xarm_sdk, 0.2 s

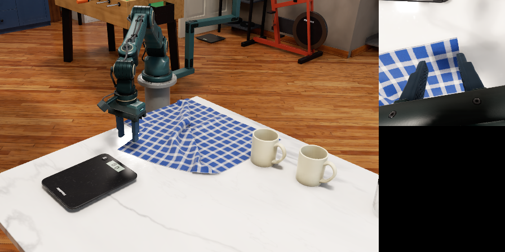R 401 -463 964, -1 1 -100, -97 -26 0, 44. Camera 1326 -1128 1613, -62 63 -48, 70 71 2
arm.set_servo_cartesian([400.7, -462.9, 963.6, 179.8, 0.4, -74.9])
arm.set_gripper_position(343)

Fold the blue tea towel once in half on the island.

arm.set_servo_cartesian([404.0, -469.9, 941.6, 180.1, -0.1, -76.1])
